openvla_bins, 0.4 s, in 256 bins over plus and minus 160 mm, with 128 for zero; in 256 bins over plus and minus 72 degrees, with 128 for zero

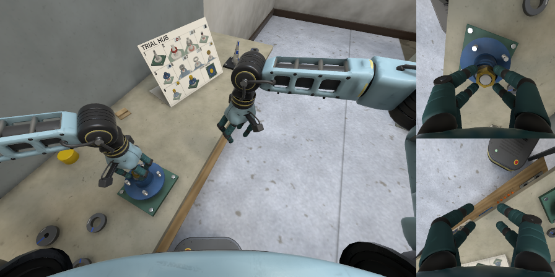R 90 -20 548, 0 58 82, -90 36 -25, 38, tips 19 -27 131, 19 27 131, -19 28 131, -19 -27 132. L -221 100 516, 0 57 82, -99 -14 10, 25, tips 18 20 131, 19 -21 131, -19 -21 131, -19 21 131. Base. Camera 619, 0 -57 -82

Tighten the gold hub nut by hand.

128 128 128 128 128 128 87 128 128 128 128 128 128 128 128 128 128 128 128 128 128 128 128 129 129 35 128 124 128 128 132 128 128 133 128 128 124 128 128 128 128
